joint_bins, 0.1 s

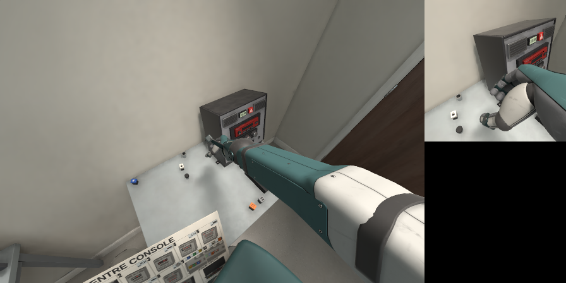R joints -62 2 122 11 59, 270 482 316, -30 54 -79, 94 32 -14, 39, tips 15 20 124, 21 74 125, 4 74 125. Torso joints 598. Base. Head 42 48. Camera -2 226 789, 50 45 -74, 67 -74 0

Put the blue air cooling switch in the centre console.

128 128 128 128 128 103 128 128 128 128 128 128 128 128 128 128 129 128 130 128 128
